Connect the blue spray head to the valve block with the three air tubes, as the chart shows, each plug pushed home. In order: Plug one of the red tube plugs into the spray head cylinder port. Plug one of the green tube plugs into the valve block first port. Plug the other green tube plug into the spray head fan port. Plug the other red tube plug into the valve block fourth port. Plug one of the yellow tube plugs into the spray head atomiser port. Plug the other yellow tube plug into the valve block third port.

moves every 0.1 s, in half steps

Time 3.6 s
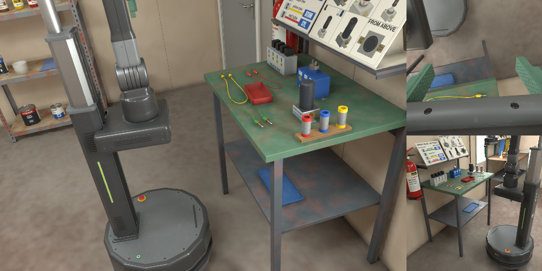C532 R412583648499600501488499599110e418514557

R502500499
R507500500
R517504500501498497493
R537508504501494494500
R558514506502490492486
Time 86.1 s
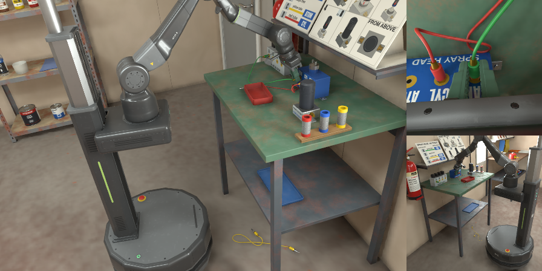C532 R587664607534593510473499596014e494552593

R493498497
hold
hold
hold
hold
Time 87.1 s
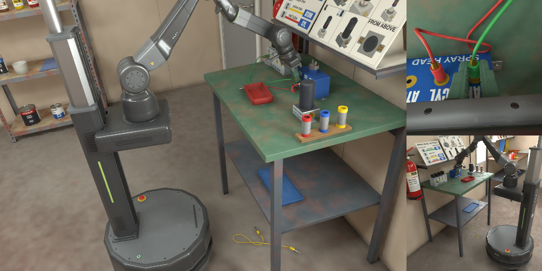C532 R587664607535593510473499596014e494552593

hold
hold
hold
hold
hold
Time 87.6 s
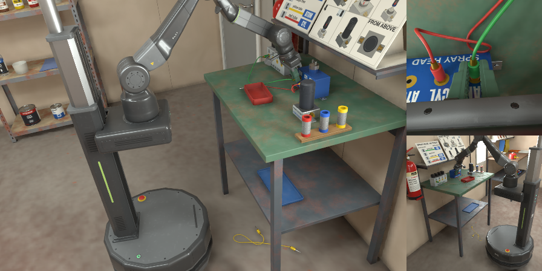C532 R587664607535593510473499596014e494552593

hold
hold
hold
hold
hold
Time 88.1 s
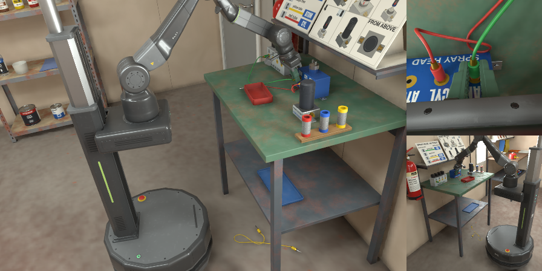C532 R587664607535593510473499596014e494552593

hold
hold
hold
hold
hold
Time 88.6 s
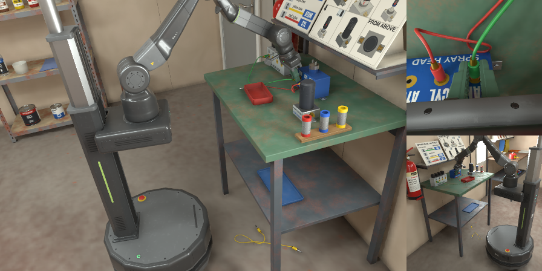C532 R587664607535593510473499596014e494552593

hold
hold
hold
hold
hold
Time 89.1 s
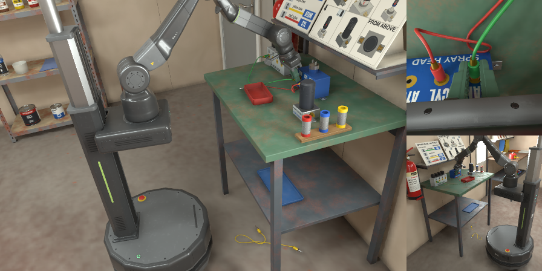C532 R587664607535593510473499596014e494552593

hold
hold
hold
hold
hold
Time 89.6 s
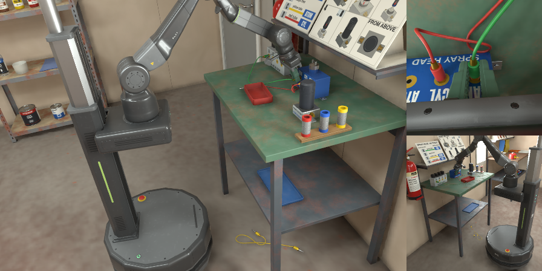C532 R587664607535593510473499596014e494552593

hold
hold
R493498497500500500517
hold
hold
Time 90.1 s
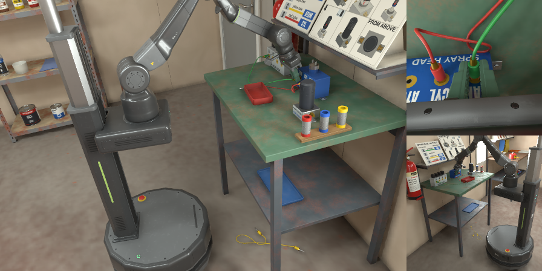C532 R587664607535593510473499596014e494552593

hold
hold
hold
hold
R497494499
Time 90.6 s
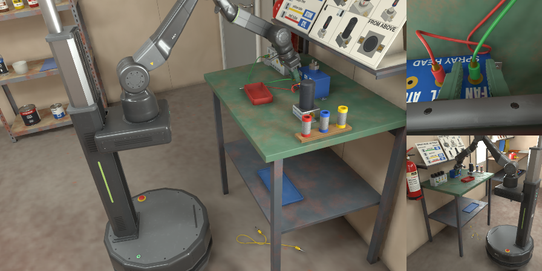C532 R586664606535593510473499596031e494552593

R493484497
R482466495500498500500
R474448494499496503500
R461442496498488504500
R452450501499474506500
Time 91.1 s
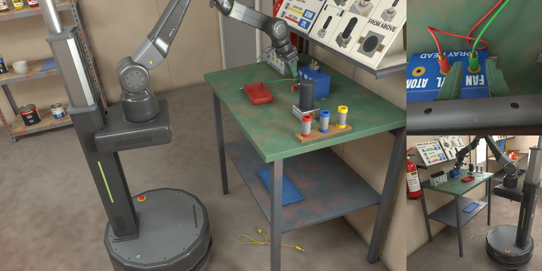C532 R581655606533594511469500595031e487545591

R451464507497466507500
R458474510497464507500
R463482513497462507500
R466488511497462507500
R468490510496462505500
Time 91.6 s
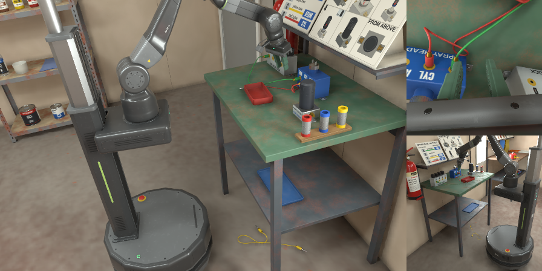C532 R571649608523596518440499580031e481539589

R468492510496462505500
R468494510496462505500
R468498510495462503503
R470498509495462503500
R469500507495464503500
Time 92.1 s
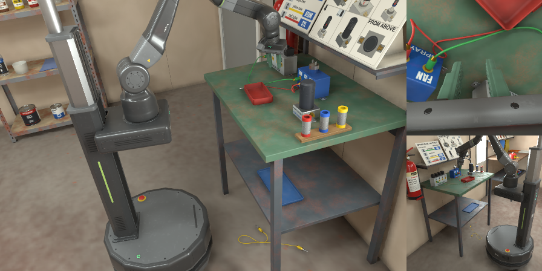C532 R562648611512597520416499554031e479537589

R472500505497464502500
R470500506497462502494
R473498507497462502500
R474500508494462502493
R474500508494462502500
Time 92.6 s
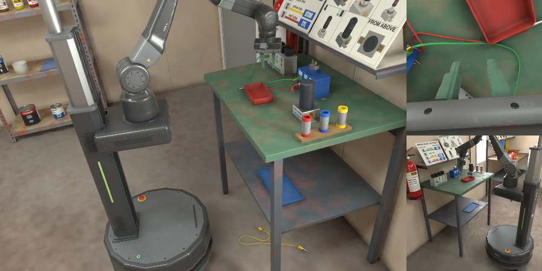C532 R556648613503598519402499521032e478537590

R474500508496464501493
R475500505496464501500
R475502505496462501500
R475504505494462499500
R476504504494462499497
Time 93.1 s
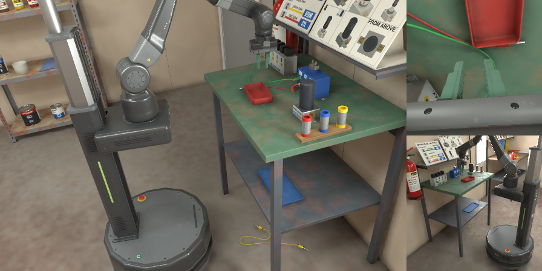C532 R549649616497599514401499487025e476536592

R476502504496462498500
R478502503497464499500
R478502503497464499500
R478504503496462498500
R478504503496462498500
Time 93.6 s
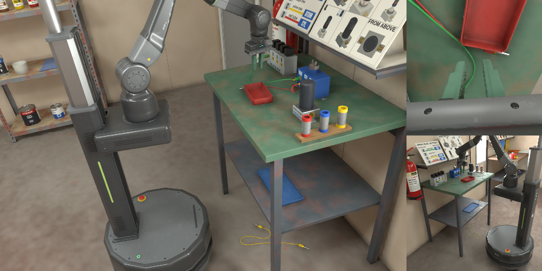C532 R543650617494599509412499453022e474535594

R478502503496462498503
R478502503496462498500
R478504503498462497500
R478506500498464497500
R477506499498464497495
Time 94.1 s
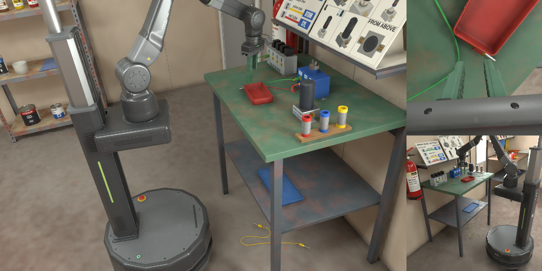C532 R538651618494600504433499426025e472534596

R478506500498462497500
R478510500498462497500
R480514499499462498505
R480516499499462498500
R480518499499462496500
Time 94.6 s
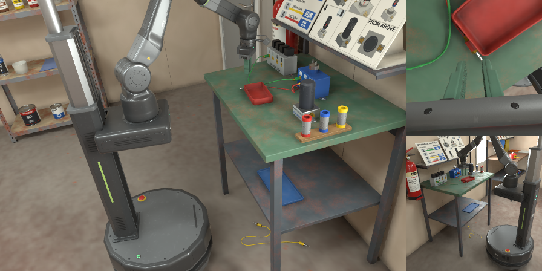C532 R533655618496600500463499407020e470534598

R478522500499462496500
R480522499501464497500
R479524498501464497500
R479524498501464497500
R480524499501466497500
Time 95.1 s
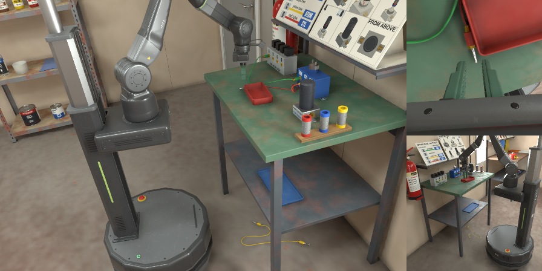C532 R527661618499600500497499400020e469534600

R484522499499472498500
R489518498499476498500
R491512497501484497500
R492506498502490499500
hold
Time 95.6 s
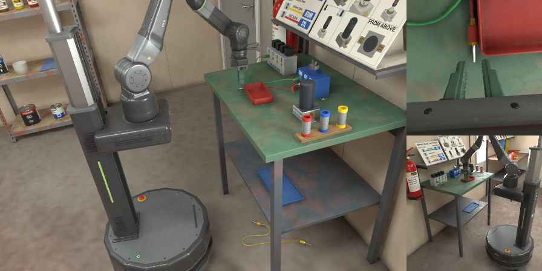C532 R525666618501600499516499401020e470535601

R499498498500498500500
R499498498
hold
hold
R499506498500504500500
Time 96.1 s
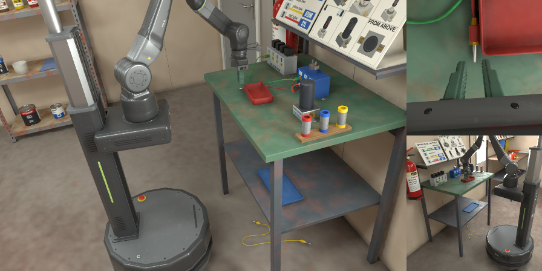C532 R525666618500600499517499401020e470535602

R497516499500506500500
R497524499500508500500
R497528499500510500500
R499526498500508500500
R498520497502508499500
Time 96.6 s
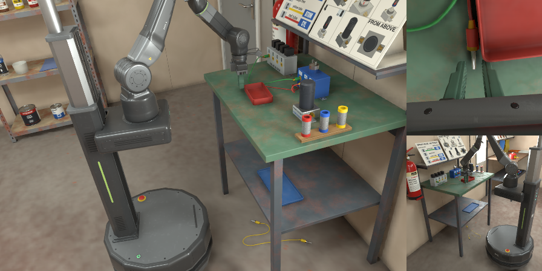C532 R525672619500600499510499401020e473538604

R498512497
R499506498500504500500
R499502498
hold
hold
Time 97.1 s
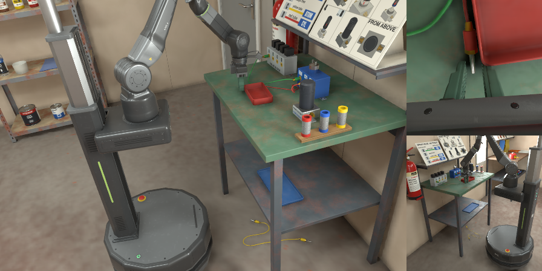C532 R525674618500600499507499400020e474539605

R497498499500500500480
hold
hold
hold
hold
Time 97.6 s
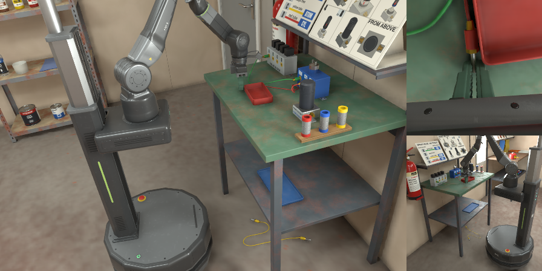C532 R524674619500600499507499400005e474539605

hold
hold
hold
R498498504
R495496511500504500500
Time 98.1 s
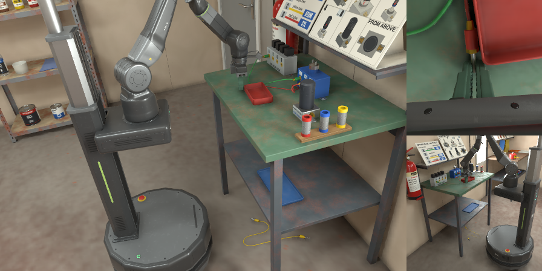C532 R524674619500600499507499400005e474539605

R492494520500510500500
R488494528502516499500
R486496532501520497500
R486498532500524500500
R486498529500526500500
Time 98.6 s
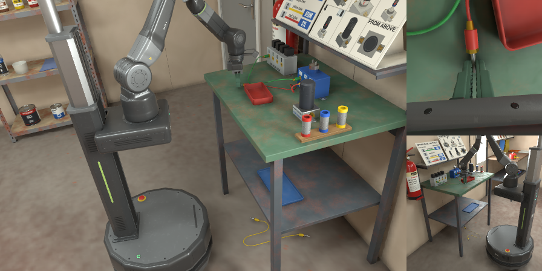C532 R522673626501600499491499400005e471539609

R487500524500526500500
R486502519500526500500
R489502515502526499500
R491500511502524499500
R490500507500522500500
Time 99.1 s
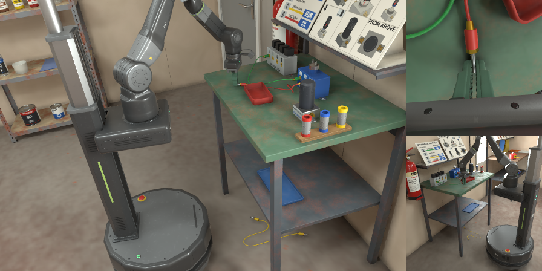C532 R519674632501600499468499405005e470540611

R492500503500516500500
R496500501500508500500
hold
R497500499500502500500
hold
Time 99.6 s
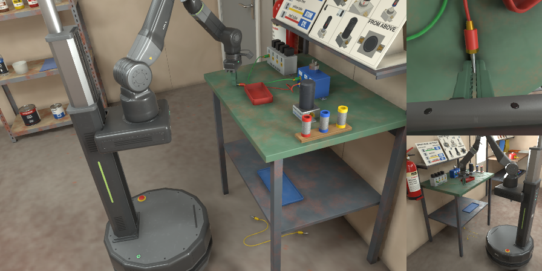C532 R518674633501600499460499408005e469540612

hold
hold
hold
hold
hold
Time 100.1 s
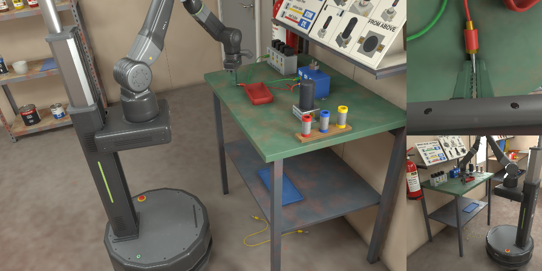C532 R518674633501600499460499408005e469540612

hold
R499498498501500502529
hold
hold
hold
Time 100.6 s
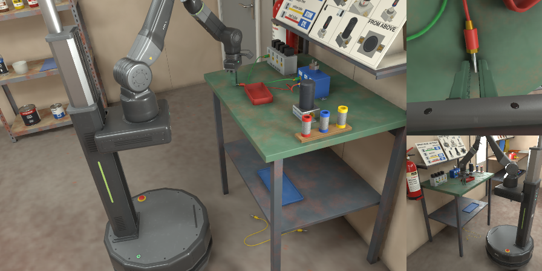C532 R518674633500600499460499408022e469540612

hold
hold
hold
R502498496502500503500
R509496492505500511500
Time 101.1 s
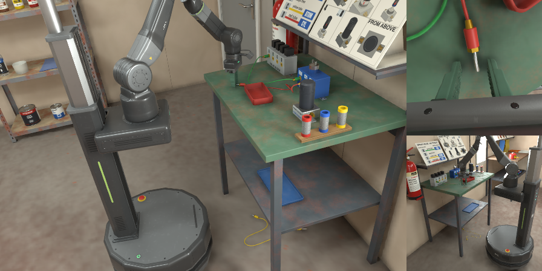C532 R518674633499600500460499408034e470540612

R516494489508500519500
R524494488511500526500
R527496486512500528500
R527498486512500528500
R519498489510500522500
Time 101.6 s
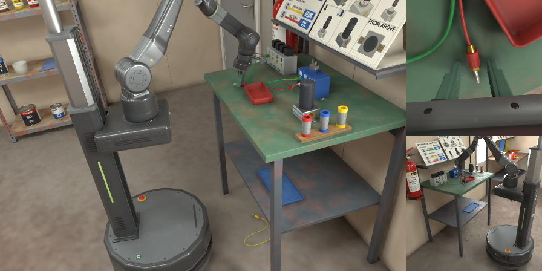C532 R525673630477597509460499408034e481546607

R514500493509500516500
R508500494505500511500
hold
hold
hold
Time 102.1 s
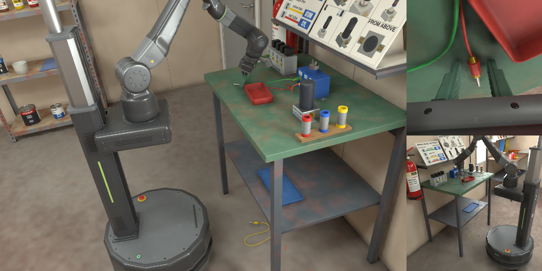C532 R527674629469594513460499408034e486549605

hold
hold
R498500497
hold
hold
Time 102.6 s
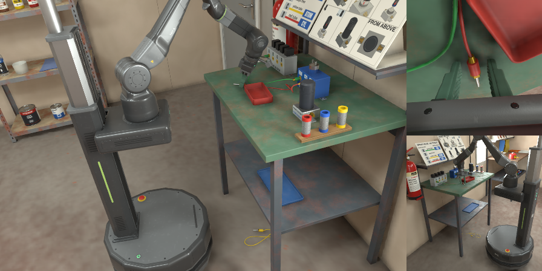C532 R527674628469594513460499408034e486549605

hold
hold
R503498498500492500500
R505498497500484500466
R502500496500486500500
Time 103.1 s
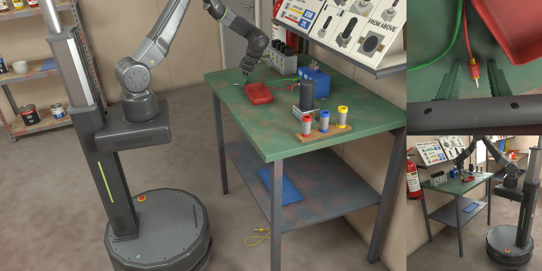C532 R528674628468594511466499406034e486550605

hold
R499498498
hold
hold
hold
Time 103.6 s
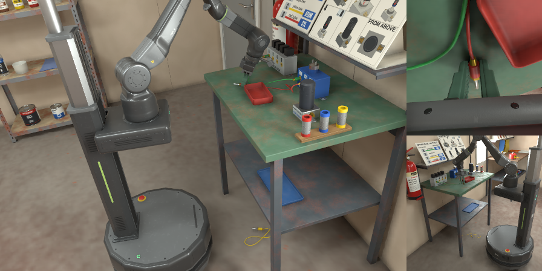C532 R528674628468594510468499405014e486550606

hold
hold
hold
hold
hold
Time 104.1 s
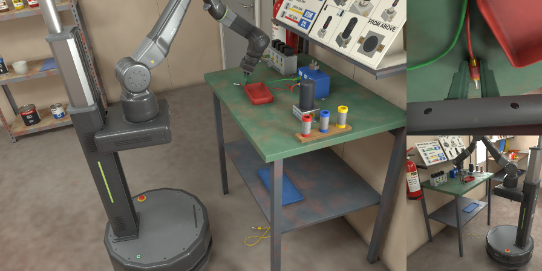C532 R528674628468594510468499405014e486550606

hold
hold
hold
hold
R499490498500502500500
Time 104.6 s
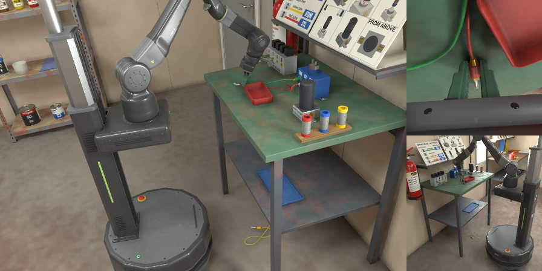C532 R528674628468594510468499405014e486550606

R500480500500506500500
R504464502500514500500
R506452505500520500500
R510458508502528499500
R511474509500534500500
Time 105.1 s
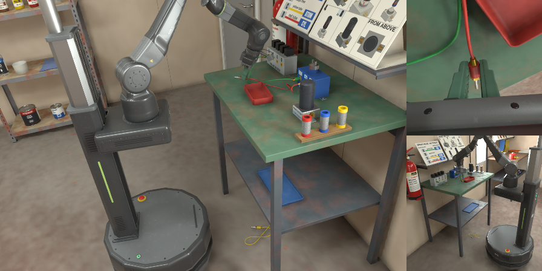C532 R530665629470594515454499411014e483545603

R513482508500538500500
R511484509500538500500
R510486508500538500500
R513488508500538500500
R513490508502538499500
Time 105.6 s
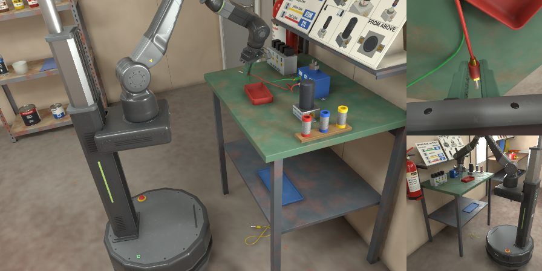C532 R534662632476594524426499433014e481543600

R513490508502538499500
R512492506500538500500
R513492505500536500500
R515494507500536500500
R513494508500538500500
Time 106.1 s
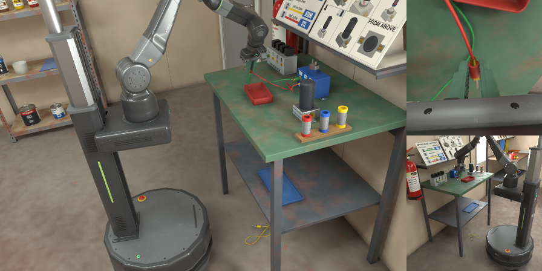C532 R538660634486594531408499462014e479541599

R513496508500538500500
R513496508501538497500
R516496509501538497500
R515496507500538500500
R515498507500538500500
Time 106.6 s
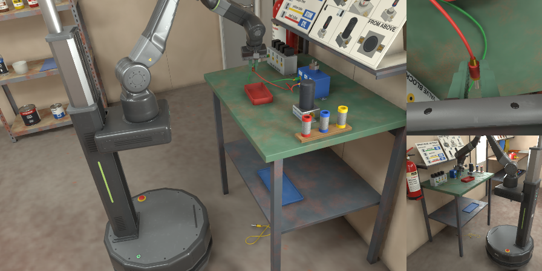C532 R542659637498594534400499497014e477539599

R514500510500536500500
R514500510500536500500
R513500508500538500500
R513498508502538499500
R515498507502538499500
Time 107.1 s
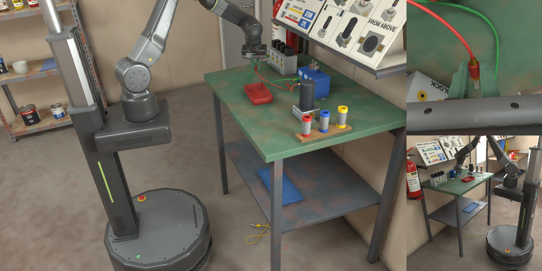C532 R546660639510594532405499531014e476539601

R515500507500538500500
R513502508500538500500
R514502510499538498500
R516502509499538498500
R517502510500538500500
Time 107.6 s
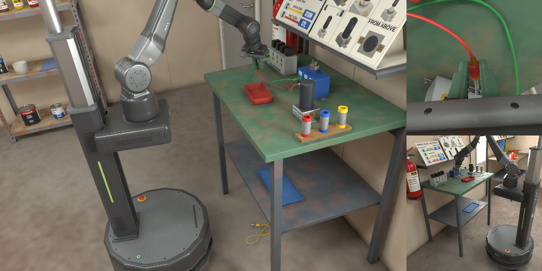C532 R550660642520594526422500562014e475540605

R518502509500538500500
R518502509502538499500
R520502508502538499500
R521502510500538500500
R522504511500536500500
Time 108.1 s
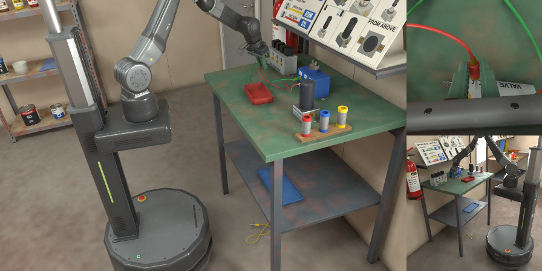C532 R556662645528594518448499585014e476543610

R524506510500532500500
R525506507500528500500
R522506507499524498500
R518504505501518497500
R511502502502512499500
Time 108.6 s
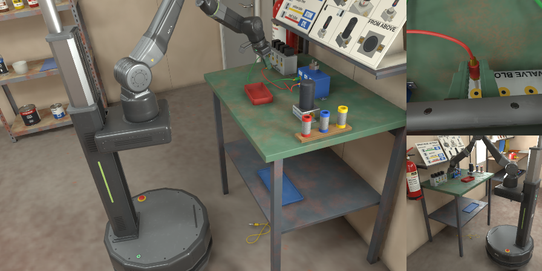C532 R562664647532594510470500595014e479548614

R506500501500508500500
hold
hold
hold
hold
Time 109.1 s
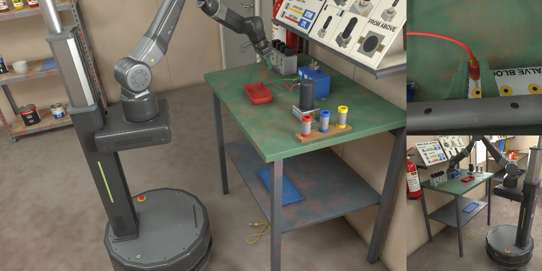C532 R563664648532594509474500596014e479549615

hold
hold
hold
hold
hold
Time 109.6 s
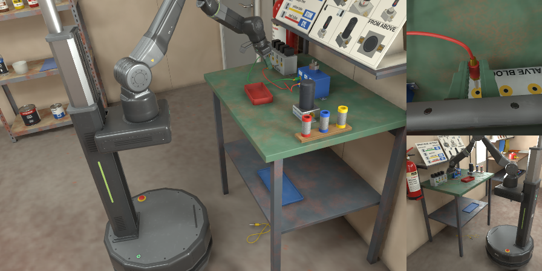C532 R563664648532594509474500596014e479549615

hold
hold
hold
R504498499
R510496500
